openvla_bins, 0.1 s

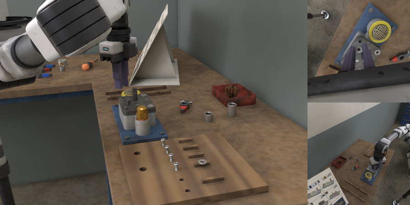R -90 -55 910, 3 94 35, 51 -32 80, 17. Base. Camera 383, -3 -93 -36

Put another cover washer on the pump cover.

128 133 131 128 128 128 29 128 128 128
